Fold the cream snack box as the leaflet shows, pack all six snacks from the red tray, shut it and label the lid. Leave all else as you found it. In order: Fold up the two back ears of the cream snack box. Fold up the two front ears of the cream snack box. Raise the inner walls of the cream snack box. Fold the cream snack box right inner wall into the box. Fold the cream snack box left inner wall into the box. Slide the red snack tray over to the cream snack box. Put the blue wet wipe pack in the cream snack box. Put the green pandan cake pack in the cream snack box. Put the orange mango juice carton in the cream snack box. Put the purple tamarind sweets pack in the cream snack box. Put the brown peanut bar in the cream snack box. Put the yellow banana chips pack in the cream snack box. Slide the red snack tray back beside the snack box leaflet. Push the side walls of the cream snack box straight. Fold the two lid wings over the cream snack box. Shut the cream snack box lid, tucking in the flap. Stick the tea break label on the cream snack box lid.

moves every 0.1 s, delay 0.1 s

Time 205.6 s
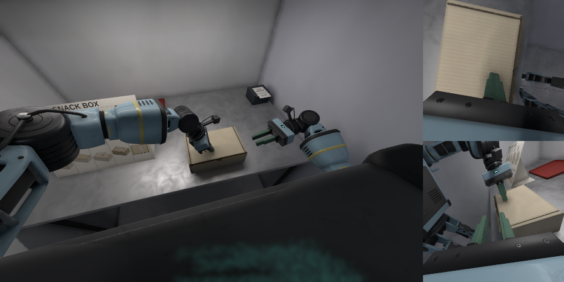C552 R545610335406523476479517596025e607605272 L503627336540591507516500401000e422550292 E486552

L500465500
L500472500
L500490500
hold
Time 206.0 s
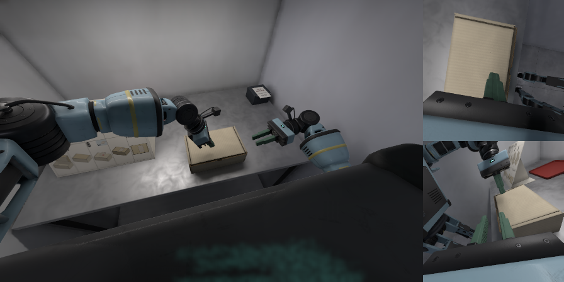C552 R545610335406523476479516596025e607605272 L503617336540591507516500401000e420545292 E486552

hold
hold
hold
B504498500
B514492500
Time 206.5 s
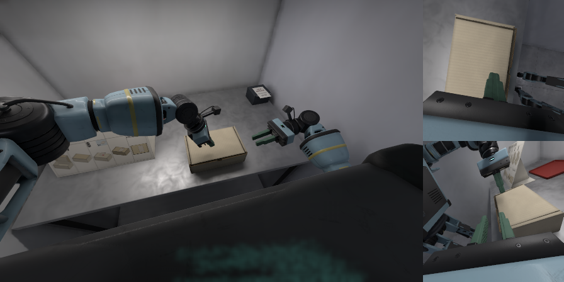C552 R545610335406523476479516596025e607605273 L503617336540591507516500401000e420545292 E486552

B525485500
B530482500
B525485500
B513493500
